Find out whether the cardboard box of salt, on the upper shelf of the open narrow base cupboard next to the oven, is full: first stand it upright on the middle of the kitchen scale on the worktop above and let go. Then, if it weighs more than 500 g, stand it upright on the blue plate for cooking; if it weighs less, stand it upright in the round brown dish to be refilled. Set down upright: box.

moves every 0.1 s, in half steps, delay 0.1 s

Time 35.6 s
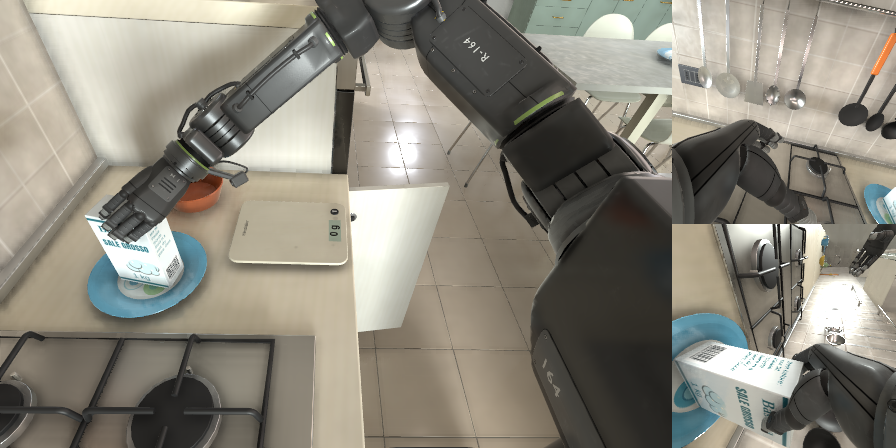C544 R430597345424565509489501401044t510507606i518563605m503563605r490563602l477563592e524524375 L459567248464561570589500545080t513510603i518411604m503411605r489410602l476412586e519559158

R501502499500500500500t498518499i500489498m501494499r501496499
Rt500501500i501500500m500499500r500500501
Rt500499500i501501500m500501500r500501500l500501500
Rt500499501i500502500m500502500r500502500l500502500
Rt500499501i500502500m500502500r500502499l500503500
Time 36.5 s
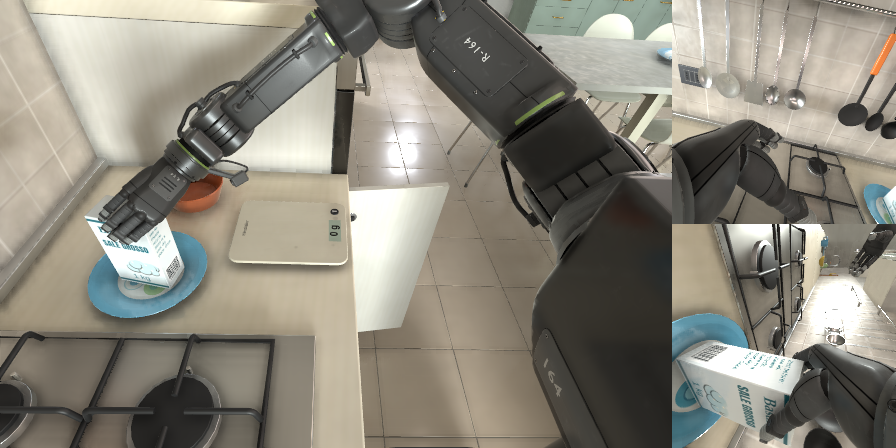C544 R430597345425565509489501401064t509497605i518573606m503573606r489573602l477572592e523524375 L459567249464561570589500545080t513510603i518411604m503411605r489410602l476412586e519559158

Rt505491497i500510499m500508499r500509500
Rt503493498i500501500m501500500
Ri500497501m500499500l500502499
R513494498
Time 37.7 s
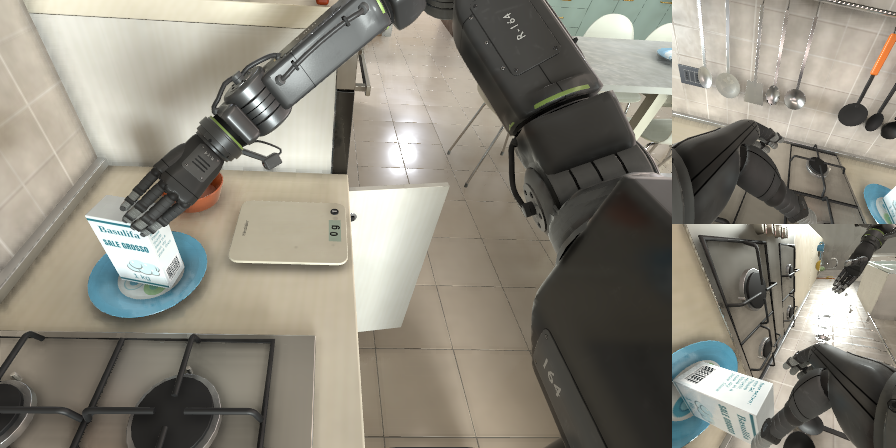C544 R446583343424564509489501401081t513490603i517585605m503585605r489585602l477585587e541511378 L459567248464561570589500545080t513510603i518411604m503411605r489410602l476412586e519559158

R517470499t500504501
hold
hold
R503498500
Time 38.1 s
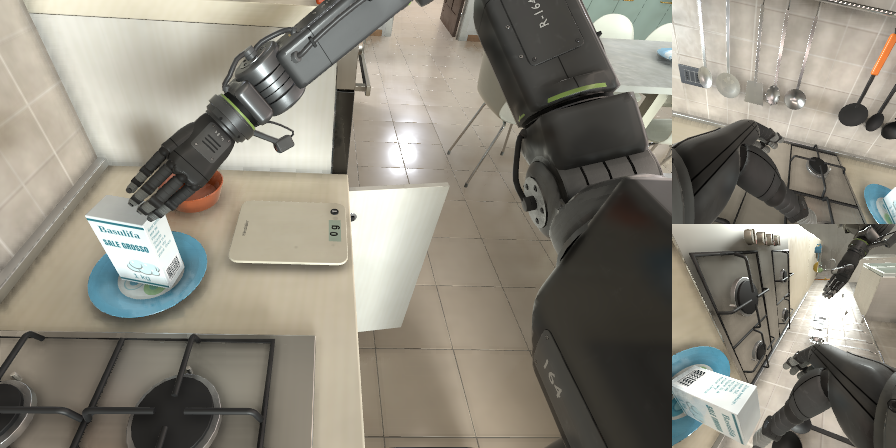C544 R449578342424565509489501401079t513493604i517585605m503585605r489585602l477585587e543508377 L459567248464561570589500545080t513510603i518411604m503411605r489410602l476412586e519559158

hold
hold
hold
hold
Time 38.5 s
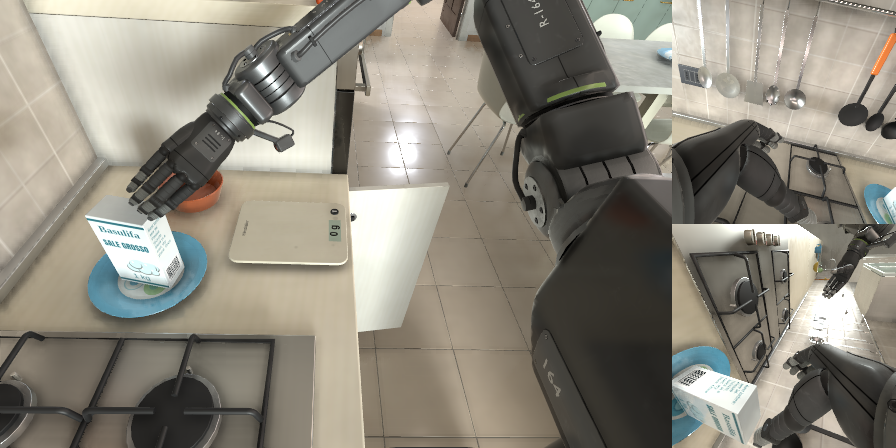C544 R449578342424565509489501401078t513494604i517585605m503585605r489585602l477585587e544508377 L459567248464561570589500545080t513510603i518411604m503411605r489410602l476412586e519559158

hold
hold
hold
hold
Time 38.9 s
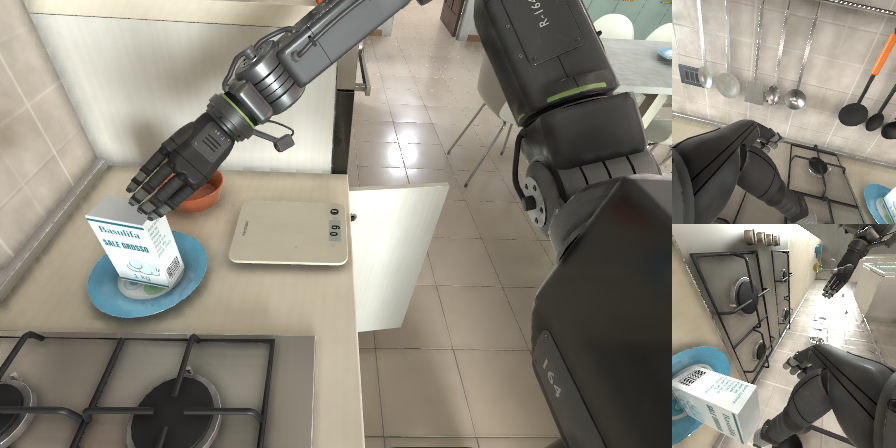C544 R449578342424565509489501401078t512494604i517585605m503585605r489585602l477585587e544508377 L459567248464561570589500545080t513510603i518411604m503411605r489410602l476412586e519559158

hold
hold
hold
hold
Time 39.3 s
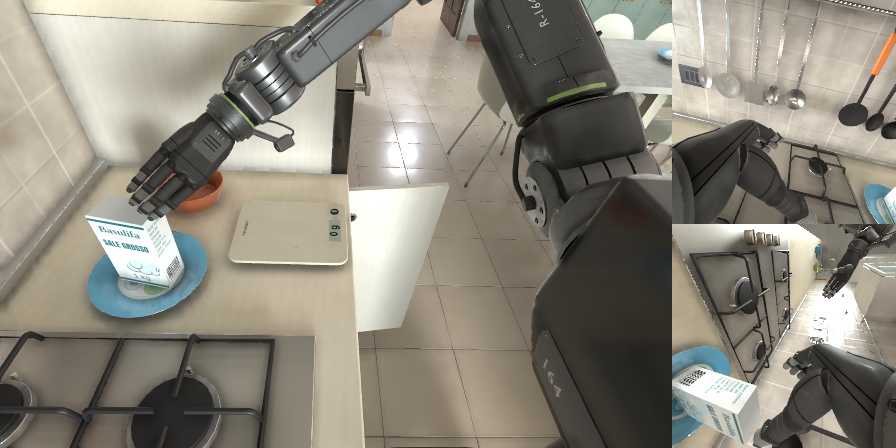C544 R449578342424565509489501401078t512494604i517585605m503585605r489585602l477585587e544508377 L459567248464561570589500545080t513510603i518411604m503411605r489410602l476412586e519559158

done
